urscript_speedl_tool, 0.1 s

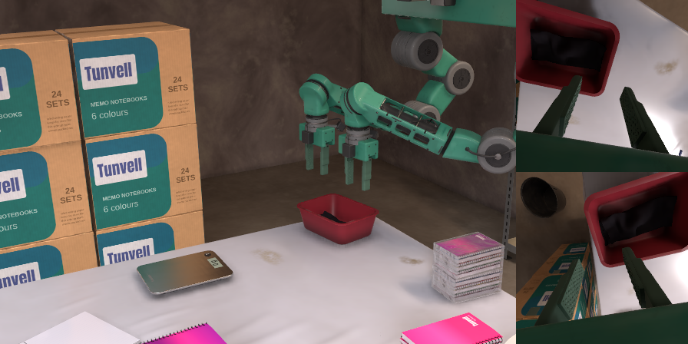R 153 620 1855, 0 100 -1, 57 0 -82, 56. L 254 621 1713, 0 100 1, 57 1 -82, 56. Base. Camera 790, -1 32 95, 100 4 0

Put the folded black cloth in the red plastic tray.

speedl(in_tool([0.000, 0.000, 0.000, 0.00, 0.00, 0.00]), a=5) # right
rq_move(117) # right
speedl(in_tool([0.000, 0.000, 0.000, 0.00, 0.00, 0.00]), a=5) # left
rq_move(119) # left
set_base([0.000, 0.000, 0.00])
